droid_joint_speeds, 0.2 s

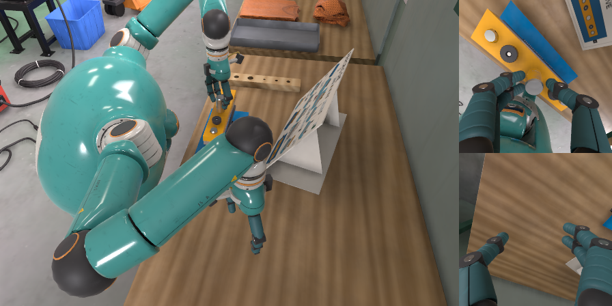R joints 127 130 -77 121 115 -110 -74, 285 -464 213, 0 -1 -100, -11 99 -1, 86, tips 0 -52 145, 12 51 147, -12 51 147. L joints 148 46 -86 115 -55 80 23, 326 -15 198, 2 0 -100, 30 -96 1, 32, tips 0 25 146, 12 -24 147, -12 -24 147. Torso joints 405. Base. Camera 178 -807 784, 15 69 -71, 97 -23 -1

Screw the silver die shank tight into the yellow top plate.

[-0.02, 0.00, -0.04, 0.01, -0.02, 0.04, -0.01, 0.31, 0.000, 0.000, 0.000, 0.000, 0.000, 0.000, 0.000, 0.000, 0.000, 0.29, -0.02, -0.39, 0.00, 0.17, -0.26, 1.91, 0.75, 0.000, 0.000, 0.000, 0.000, 0.000, 0.000, 0.000, 0.000, 0.000, 0.010, 0.000, 0.000, 0.00]
